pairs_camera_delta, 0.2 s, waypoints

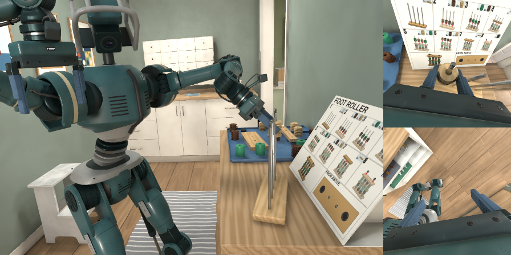R -287 -53 539, 7 97 25, -58 24 -78, 110. L 259 -1 790, 73 68 -10, -36 25 -90, 40. Base. Camera 408, -7 -97 -25

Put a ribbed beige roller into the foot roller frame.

L: position x=+0 y=+5 z=+1 grip=-10 | base forward=+0 left=+0 turn_left=+0.0
